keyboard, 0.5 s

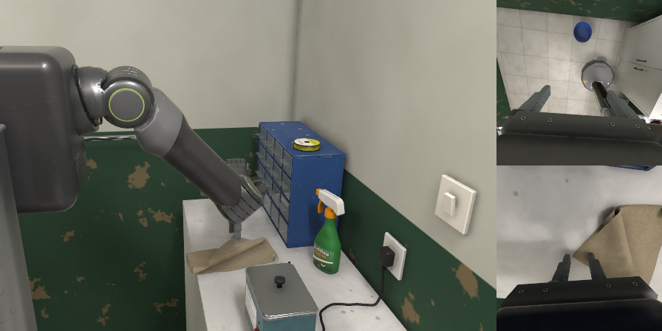R -26 653 1193, 0 100 -2, 39 -2 -92, 34. L -818 205 902, 0 100 0, 98 0 22, 110. Camera 1576, 1 34 94, 100 -3 0

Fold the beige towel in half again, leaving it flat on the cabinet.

R> f3
